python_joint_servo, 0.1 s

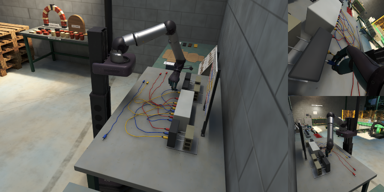R joints -18 70 21 80 136 -73 -11, 473 157 52, -1 0 -100, -33 -94 0, 7, tips 13 34 125, 25 56 126, 6 56 126, -10 42 56, -22 42 51. Torso joints 866. Base. Camera 379 -1368 855, -9 86 -51, 99 13 5
arm.servo_j([-0.311, 1.217, 0.360, 1.398, 2.370, -1.267, -0.184])
arm.gripper.move(0.007)
arm.move_thumb(0.013, 0.034, 0.125)
arm.move_index(0.025, 0.056, 0.126)
arm.move_middle(0.006, 0.056, 0.126)
arm.move_ring(-0.010, 0.042, 0.056)
arm.move_little(-0.022, 0.042, 0.051)
torso.move(0.866)
base.move(0.000, 0.000, 0.000)

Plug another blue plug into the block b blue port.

arm.servo_j([-0.300, 1.235, 0.357, 1.346, 2.367, -1.283, -0.208])
arm.gripper.move(0.000)
arm.move_thumb(0.016, 0.054, 0.118)
arm.move_index(0.022, 0.045, 0.122)
arm.move_middle(0.006, 0.046, 0.122)
arm.move_ring(-0.011, 0.043, 0.056)
arm.move_little(-0.022, 0.042, 0.050)
